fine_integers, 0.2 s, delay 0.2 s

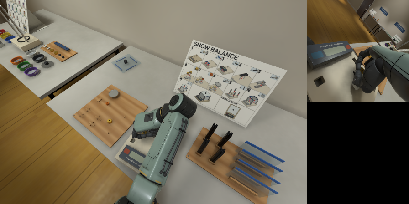R 473 324 53, 0 7 -100, -74 67 5, 0, tips 23 45 127, 29 60 123, 8 54 76, -13 52 67. Base. Camera 347 68 661, 34 50 -79, 80 -60 -3
47287,32373,5289,-12662,28392,1060,0,2277,4488,12656,2950,6033,12343,820,5399,7607,-1343,5208,6705,0,0,0

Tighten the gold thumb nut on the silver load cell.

47314,32465,5407,-12662,28392,1061,0,2531,6543,11624,2820,4962,12048,823,5321,7655,-1340,5216,6692,0,0,0
